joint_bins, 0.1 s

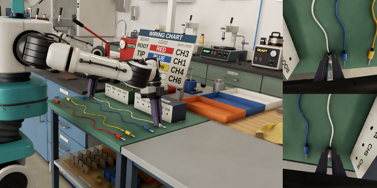R joints 75 29 -80 71 -114 97 -52, 565 -259 15, 1 -24 -97, 100 4 0, 12. L joints 92 31 -107 76 86 -85 138, 545 261 15, -1 25 -97, -100 -4 0, 12. Torso joints 379. Base. Camera -318 -1102 471, 65 71 -26, 75 -66 6

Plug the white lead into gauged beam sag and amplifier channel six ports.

129 129 128 129 128 129 128 0 129 128 129 129 128 127 128 0 128 128 128 128
